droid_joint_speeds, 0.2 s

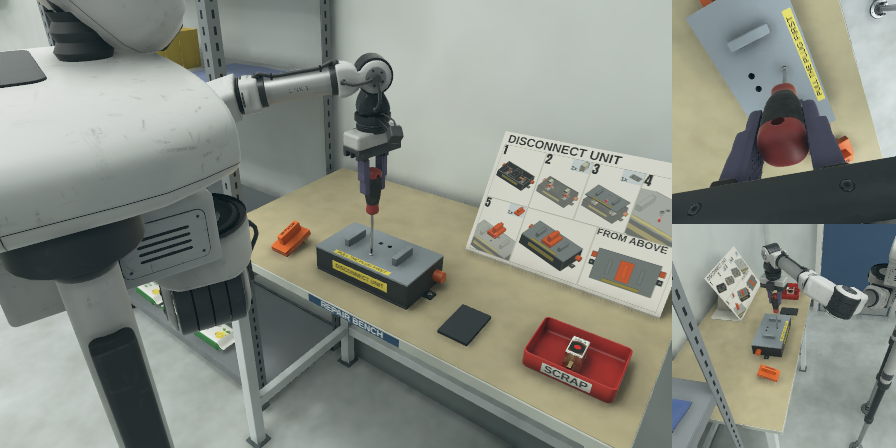R joints -81 110 77 105 -113 -96 -122, 660 189 234, 1 0 -100, -100 -7 -1, 31. Torso joints 639. Base. Camera 100 -541 649, 47 74 -48, 83 -55 -3

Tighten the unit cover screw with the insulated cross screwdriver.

[0.02, -0.27, -0.20, 0.04, 0.19, -0.22, 1.89, 0.80, 0.001, 0.000, 0.000, 0.00]
